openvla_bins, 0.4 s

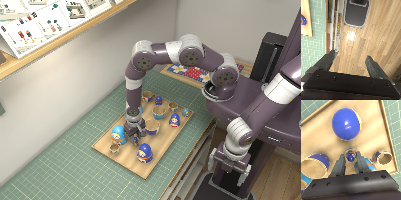R -75 192 1264, 0 72 70, -77 44 -46, 35. L 253 247 857, 0 72 69, 84 38 -39, 94. Base. Camera 1071, 0 -72 -69

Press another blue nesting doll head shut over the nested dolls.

133 111 116 128 132 131 115 128 128 128 128 128 128 255 128 128 128
